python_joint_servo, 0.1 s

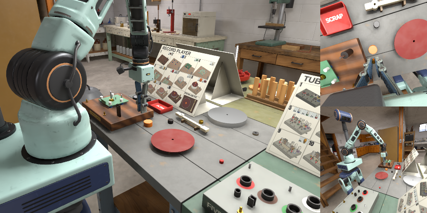R joints -19 38 21 106 -20 40 51, 419 278 92, -1 0 -100, 0 -100 0, 12. Torso joints 441. Base. Camera -65 -474 487, 56 73 -40, 79 -61 0
arm.servo_j([-0.326, 0.658, 0.372, 1.856, -0.349, 0.698, 0.898])
arm.gripper.move(0.012)
torso.move(0.441)
base.move(0.000, 0.000, 0.000)

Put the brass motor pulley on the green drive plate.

arm.servo_j([-0.408, 0.678, 0.383, 1.734, -0.326, 0.799, 0.944])
arm.gripper.move(0.000)
